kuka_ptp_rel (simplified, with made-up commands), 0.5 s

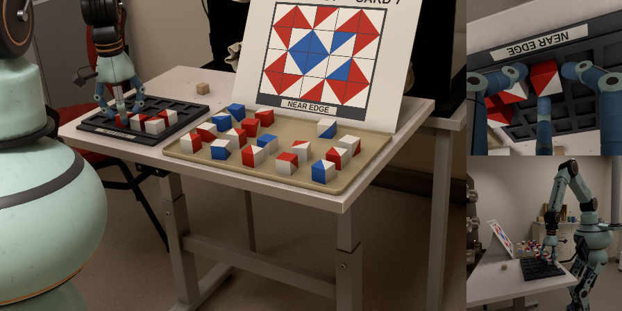R joints -26 46 106 -11 20 -8, 419 214 765, 4 1 -100, 72 69 3, 44, tips 0 -30 147, 27 15 147, -26 15 147. Torso joints 281. Base. Camera -538 -780 1312, 72 52 -45, 55 -83 -9

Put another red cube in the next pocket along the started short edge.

PTP_REL {A1 5.61, A2 -5.16, A3 4.47, A4 2.50, A5 0.64, A6 -10.05}
GRIP(45.0)
